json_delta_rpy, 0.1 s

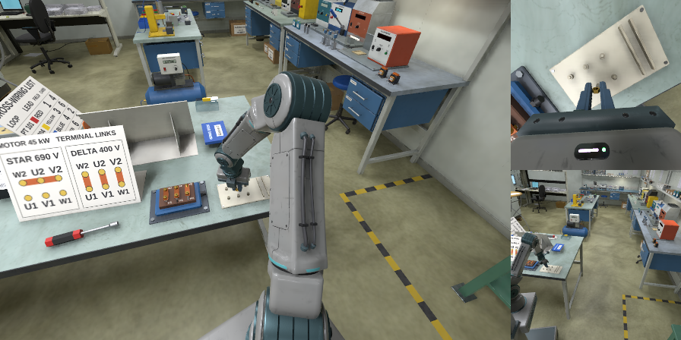R 563 -148 55, 19 -17 -97, -68 -74 0, 14. Base. Camera -5 108 722, 63 -38 -68, -51 -86 0

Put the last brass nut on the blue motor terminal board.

{"arm": {"position": {"x": -4.2, "y": -5.3, "z": 0.6}, "rotation": {"roll": -2.1, "pitch": -2.6, "yaw": 2.3}, "grip": 0.00}}
